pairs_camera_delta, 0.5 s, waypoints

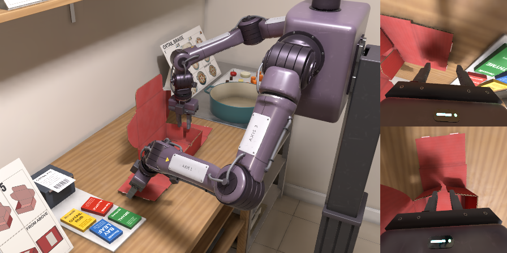R -24 -7 1657, 2 82 58, 92 21 -33, 30. L -181 200 1353, -42 57 71, -38 59 -71, 66. Base. Camera 885, 2 -87 -49

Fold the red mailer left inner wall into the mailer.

R: position x=+3 y=+8 z=+3 rotation rx=-0.5 ry=+0.1 rz=-0.2 grip=+2 | L: position x=+7 y=+5 z=+29 rotation rx=+5.0 ry=+1.3 rz=-2.2 | base forward=+0 left=+0 turn_left=+0.0
